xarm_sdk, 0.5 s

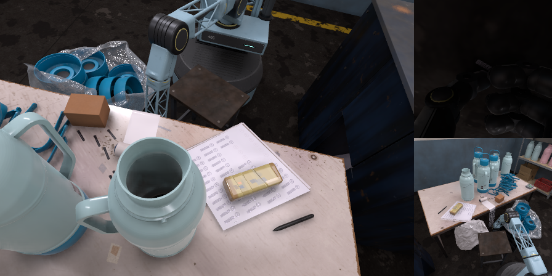R 671 -150 26, -14 21 -97, -68 -73 -6, 0, tips 0 -1 177, 30 15 133, 0 14 132, -30 15 132. Camera 1231 33 1237, -52 0 -85, -19 97 12
arm.set_servo_cartesian([670.7, -150.1, 25.6, -176.7, 14.4, -42.5])
arm.set_gripper_position(0)
arm.move_thumb(0.0, -0.8, 176.7)
arm.move_index(30.3, 14.6, 132.8)
arm.move_middle(0.0, 14.4, 132.1)
arm.move_ring(-30.3, 14.6, 132.3)

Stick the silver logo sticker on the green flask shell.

arm.set_servo_cartesian([660.3, -147.0, 26.5, -176.8, 14.2, -43.5])
arm.move_thumb(0.0, 0.2, 175.7)
arm.move_index(30.3, 13.8, 132.9)
arm.move_middle(0.0, 14.4, 131.8)
arm.move_ring(-30.3, 14.7, 132.2)
